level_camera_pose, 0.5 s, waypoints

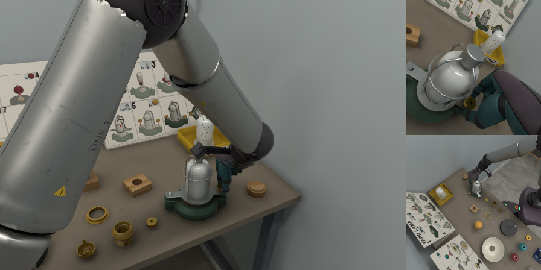R 79 499 602, 0 100 0, -17 0 98, 11, tips 15 27 125, 15 63 126, 7 44 63, -10 42 56, -21 41 51. Camera 558, 3 50 86, 100 -6 0
R520625400500600500483500598011t500500500i500500500m500500500r500500500l500500500

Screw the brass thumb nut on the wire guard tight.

R520625400500600500483500598017t492497500i508503500m500500503r500500503l500500503
